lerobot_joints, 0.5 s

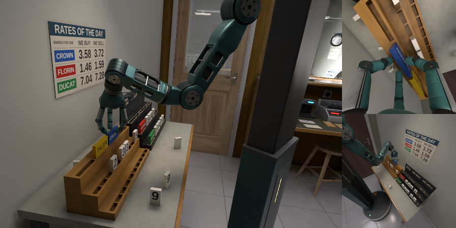R joints -61 22 93 -43 -103 -108, 360 337 175, 6 3 -100, -90 42 -4, 34, tips 0 -25 153, 22 13 153, -22 13 153. Torso joints 844. Base. Camera -324 753 503, 64 -70 -31, -72 -69 7
{"j1.pos": -60.5, "j2.pos": 21.7, "j3.pos": 93.1, "j4.pos": -43.3, "j5.pos": -102.9, "j6.pos": -107.9, "grip.pos": 23, "thumb_x.pos": 0.0, "thumb_y.pos": -25.0, "thumb_z.pos": 153.0, "index_x.pos": 21.8, "index_y.pos": 12.6, "index_z.pos": 152.7, "middle_x.pos": -22.0, "middle_y.pos": 12.7, "middle_z.pos": 152.8, "t1.pos": 843.5, "forward.pos": 0.0, "left.pos": 0.0, "turn_left.pos": 0.0}

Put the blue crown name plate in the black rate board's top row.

{"j1.pos": -60.5, "j2.pos": 20.7, "j3.pos": 91.9, "j4.pos": -42.6, "j5.pos": -101.1, "j6.pos": -106.3, "grip.pos": 23, "thumb_x.pos": 0.0, "thumb_y.pos": -25.0, "thumb_z.pos": 153.1, "index_x.pos": 22.3, "index_y.pos": 12.4, "index_z.pos": 152.8, "middle_x.pos": -22.2, "middle_y.pos": 13.5, "middle_z.pos": 152.6, "t1.pos": 843.5, "forward.pos": 0.0, "left.pos": 0.0, "turn_left.pos": 0.0}
